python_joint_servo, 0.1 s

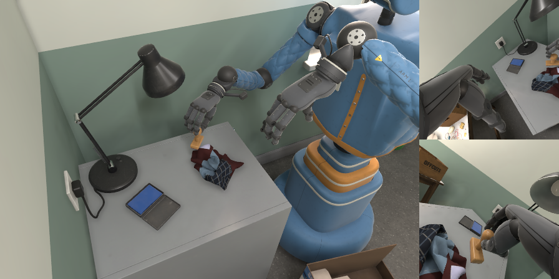R joints 40 16 -22 102 28 -55 1, 664 -113 148, 44 24 -87, 76 41 50, 23, tips 17 27 123, 25 66 125, 6 67 124, -14 61 121. L joints 111 43 -70 110 73 -98 63, 552 184 371, 0 0 -100, -100 0 0, 96, tips 17 13 122, 29 -106 123, 6 -107 125, -18 -107 121. Torso joints 253. Camera 939 585 824, -30 -65 -69, -91 41 1
right.servo_j([0.693, 0.287, -0.378, 1.787, 0.495, -0.967, 0.013])
right.gripper.move(0.023)
right.move_thumb(0.017, 0.027, 0.123)
right.move_index(0.025, 0.066, 0.125)
right.move_middle(0.006, 0.067, 0.124)
right.move_ring(-0.014, 0.061, 0.121)
left.servo_j([1.937, 0.750, -1.216, 1.924, 1.271, -1.712, 1.093])
left.gripper.move(0.096)
left.move_thumb(0.017, 0.013, 0.122)
left.move_index(0.029, -0.106, 0.123)
left.move_middle(0.006, -0.107, 0.125)
left.move_ring(-0.018, -0.107, 0.121)
torso.move(0.253)

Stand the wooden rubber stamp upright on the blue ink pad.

right.servo_j([0.785, 0.184, -0.442, 1.611, 0.287, -0.916, 0.155])
right.gripper.move(0.008)
right.move_thumb(0.019, 0.046, 0.118)
right.move_index(0.024, 0.055, 0.122)
right.move_middle(0.006, 0.062, 0.122)
left.servo_j([1.937, 0.750, -1.215, 1.923, 1.272, -1.712, 1.093])
